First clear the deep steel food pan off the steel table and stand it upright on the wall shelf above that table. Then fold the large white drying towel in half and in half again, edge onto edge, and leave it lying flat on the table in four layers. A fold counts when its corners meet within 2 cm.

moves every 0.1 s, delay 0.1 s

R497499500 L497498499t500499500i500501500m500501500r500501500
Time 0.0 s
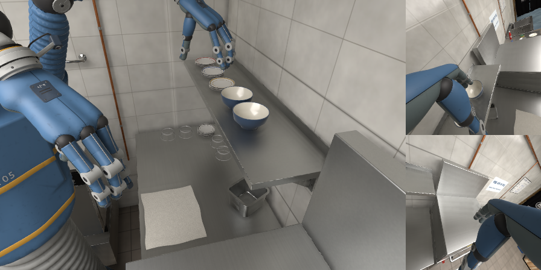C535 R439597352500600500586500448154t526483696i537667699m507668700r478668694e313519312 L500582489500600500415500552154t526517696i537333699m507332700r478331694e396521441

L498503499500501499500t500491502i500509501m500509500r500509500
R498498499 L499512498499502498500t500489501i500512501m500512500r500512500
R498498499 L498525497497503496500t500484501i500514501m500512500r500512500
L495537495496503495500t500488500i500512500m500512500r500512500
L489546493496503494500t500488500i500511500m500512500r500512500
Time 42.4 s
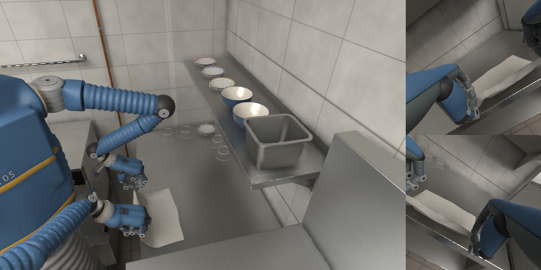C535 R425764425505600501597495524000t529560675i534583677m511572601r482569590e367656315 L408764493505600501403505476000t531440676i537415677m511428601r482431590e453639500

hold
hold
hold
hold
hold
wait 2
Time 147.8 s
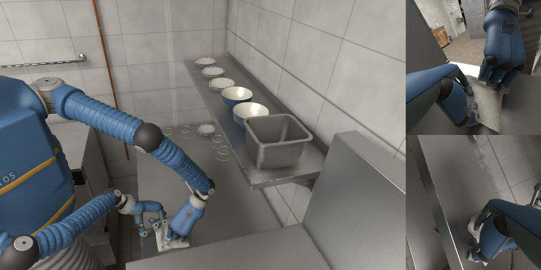C535 R439788442524591466575505566013t529548676i531604679m511570620r481565607e363679349 L468789441480596519551494586008t530450676i532401678m511430620r482435607e447636435

L504501498t499501500i499496502
hold
Ri500499499
L501501499
Ri500499499 Lt500501501i499495503
Ri500498500 Li498495503
hold
L500500499
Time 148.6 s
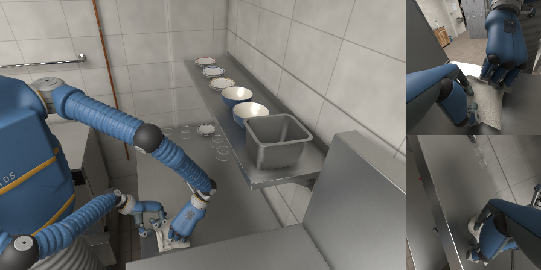C535 R439788442524591466575505566013t529548676i531603678m511570620r481565607e363679350 L469789441480596519551494586009t529450676i532401678m511430620r482435607e447636435

L500499499i498495503
R497501500 L501499498i498494503
L502499498
L504500496
L505500496t500499499
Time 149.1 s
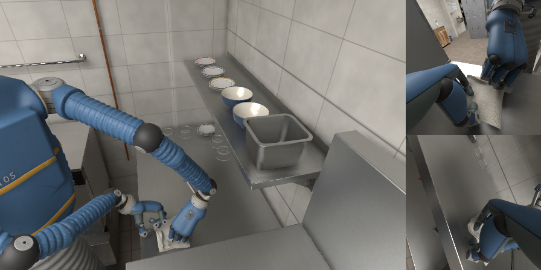C535 R439788442524591466575505566013t529548676i531603678m511570620r481565607e363679350 L470788440481596519551494586011t529451677i531399679m511430620r482435607e447636435

L506500495
L506500496
L506501496i499497502
L505501496
L504501497i499498501
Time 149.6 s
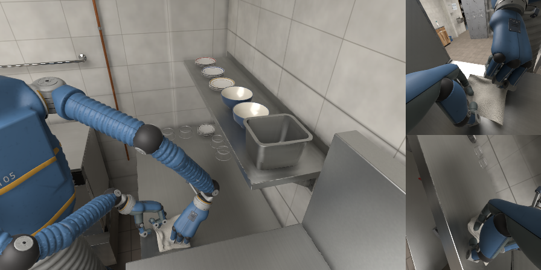C535 R439788442525591466575505566013t529548676i531603678m511570620r481565607e363679350 L472788439480596519551494586010t529450676i531398679m511430620r482435607e447638436

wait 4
Li499498502
hold
hold
L500499500
L501499499
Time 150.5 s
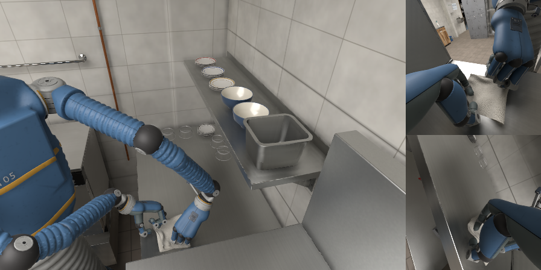C535 R439788442525591466575505566013t529548676i531603678m511570620r481565607e363679350 L473788438480596519551494586010t529450675i532399679m511430620r482435607e447638436

L503499498i499499501
L505499496
L506499496
L507500495
L507500495
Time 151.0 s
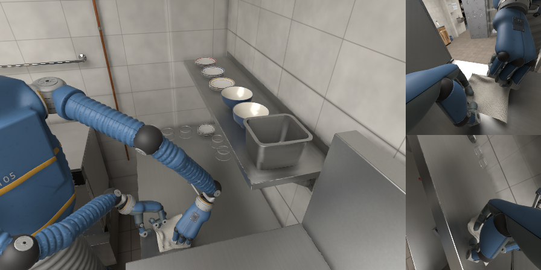C535 R439788442525591466575505566013t529548676i531603678m511570620r481565607e363679350 L475788437481596519551493586010t529450675i531399679m511430620r482435607e447639436

L506500495
L506500496
L505500497
Lt500500501
Li499498501
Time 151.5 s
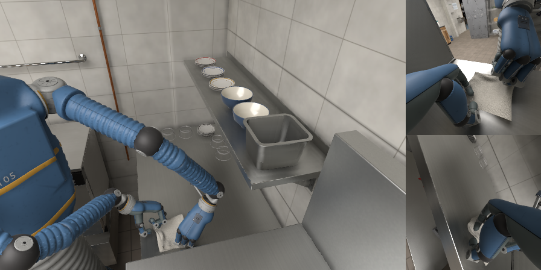C535 R439788442525591466575505566013t529548676i531603678m511570620r481565607e363679349 L479788436480596519551493586009t530450675i532400679m511430620r482435607e447641437

hold
L499499499
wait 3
Ri500499500 L500499499
L502499498
L505499496
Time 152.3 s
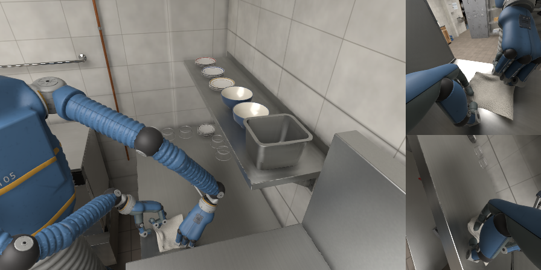C535 R439788442525591466575505566013t529548676i531603678m511570620r481565607e363679349 L479788435481596519551493586009t530450676i532400678m511430620r482435607e447641437

L506499496
L507499495
L507499496i499498501
L507499495
L507498495
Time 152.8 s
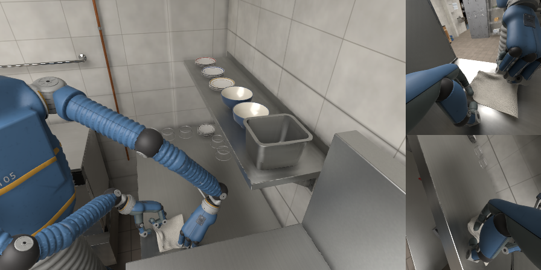C535 R439788442525591466575505566013t529548676i531603678m511570620r481565607e363679349 L483788433480596519551493586010t530450676i532399679m511430620r482435607e447644439

L506497495
L506495495
L506492495i500501500
Ri500501500 L507489495i500502499
L510489500498499497500
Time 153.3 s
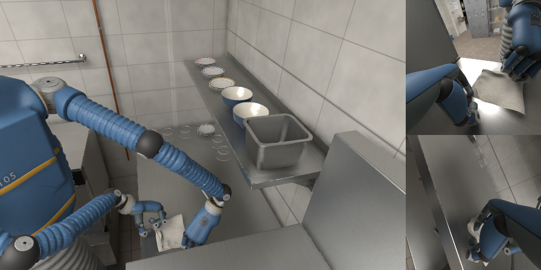C535 R439788443524591466575505566012t529548676i532602678m511570620r481565607e363679349 L487787431481596519551493586010t530450676i531398680m511430620r482435607e447646440

L513490506496498495500
Ri500501501 L519489513493497492500
L525487517491496490500
L526486517490496490500
L523487516491496491500
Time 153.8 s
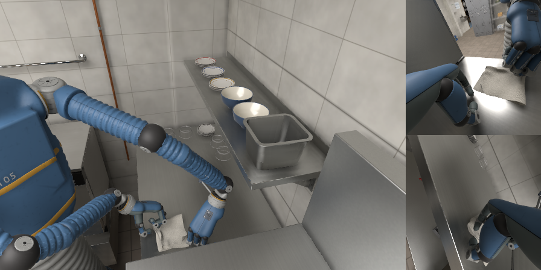C535 R439788443524591466575505566012t529548676i532602678m511570620r481565607e363679350 L496783435491599510546496588009t530450676i532399679m511430620r482435607e451638445

L517490511493497493500
L513492508495498494500e505501521
L506495504
Ri499501502
hold
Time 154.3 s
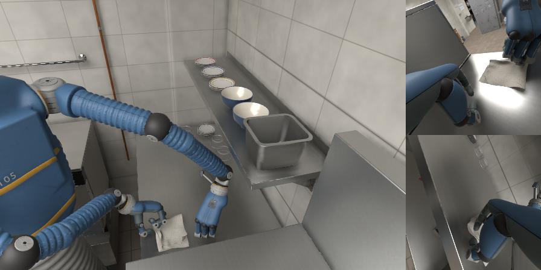C535 R439788443524591466575505566012t529548676i532602678m511570620r481565607e363679349 L504780439500600500543500590009t530450676i532399679m511430620r482435607e453634452

Ri499502502
hold
R498500499
R498495499i499502501
R499488499
R500481497i500501500 L498497500
R502477495500501500500 L498497500
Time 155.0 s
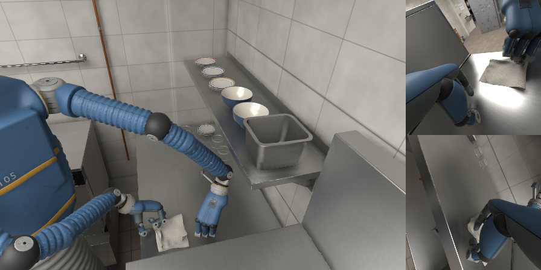C535 R439786443525591466575505566013t529548676i531604680m511570620r481565607e365677348 L504780439500600500543500590009t530450676i532399679m511430620r482435607e453634452

R503481491503504501500i500499499e502494491
R505487488507508503500e497501487
R508493482511512504500i500499499
R511496477513514504500
R512497475514515504500
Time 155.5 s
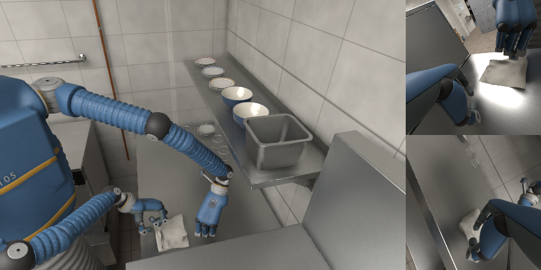C535 R441779438518595473582501558013t529548676i531603679m511570620r481565607e364677339 L504780439499600501543500590009t530450676i532399679m511430620r482435607e453634452

R512498474515515504500e490509478
R512498475514515504500e488510480
R511499476513514504500e488510482
R510498479511512503500e490508486
R508499482510510502500
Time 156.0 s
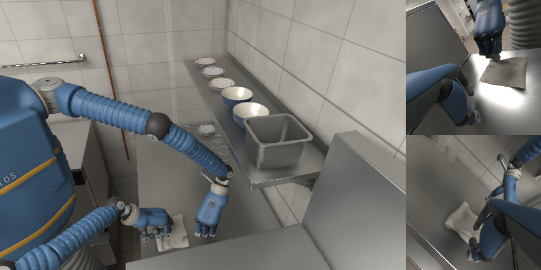C535 R447779427506600492593497537013t529548676i531603678m511570620r481565607e358681328 L504780439500600500543500590009t530450676i532399679m511430620r482435607e453634452

R505499486507508501500
R503499490505506501500
R501498495
hold
hold
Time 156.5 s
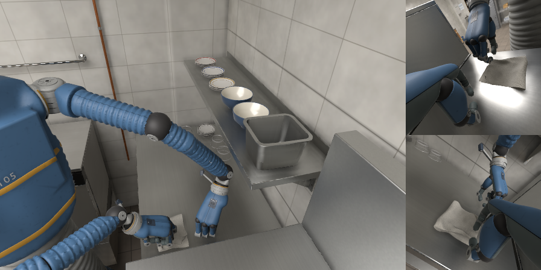C535 R450780423503600501596497527013t529548676i531603678m511570620r481565607e356682324 L504780439500600500543500590009t530450676i532399679m511430620r482435607e453634452

R498504499
R499509498
R499515498
R500516498e497508511
R500515498
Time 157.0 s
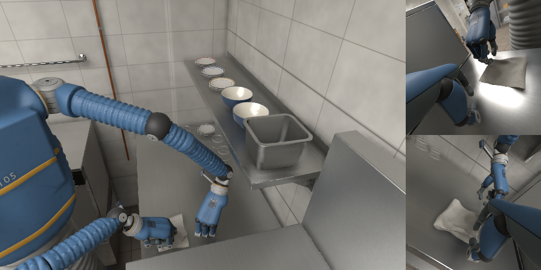C535 R450784422503600501596497527013t529548676i531603678m511570620r481565607e355684326 L504780439500600501543500590009t530450676i532399679m511430620r482435607e453634452

R499511498
R499505499
R498501499
hold
hold
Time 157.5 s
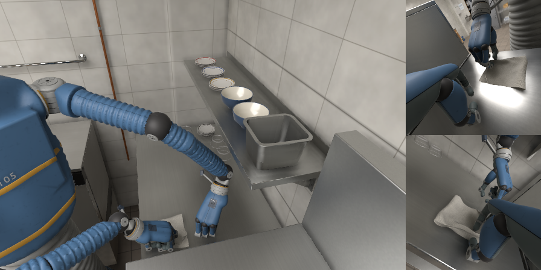C535 R450788422503600501596497527013t529548676i531603678m511570620r481565607e354685327 L504780439500600500543500590009t530450676i532399679m511430620r482435607e453634452

Rt500504500i500496500
Rt500505500i501495500
Ri501495500
Rt500503500i501495500
Ri500495500
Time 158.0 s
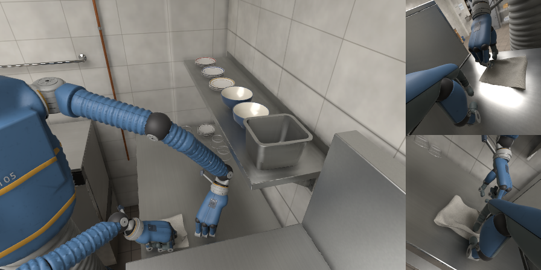C535 R450788422503600501596497527006t529552676i532598678m511570620r481565607e354685327 L504780439500600500543500590009t530450676i532399679m511430620r482435607e453634452

Rt500502500i500495500
Rt500503500i500495500
Rt500504500i501495500
Rt500504500i501495500
Rt500504500i501495500
